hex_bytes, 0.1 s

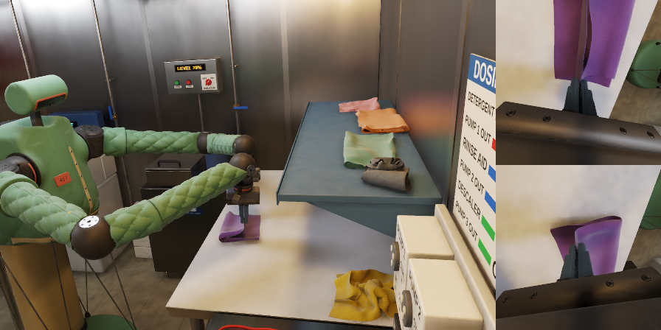R -64 665 1268, -5 99 10, -100 -5 -1, 2. L -58 666 1439, -4 99 -16, -98 -1 20, 2. Base. Camera 1646, -3 34 94, 100 8 0

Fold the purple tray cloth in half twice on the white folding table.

7FA7C58517CC7F9806F917F97C584B7B98037F7FA0800800800
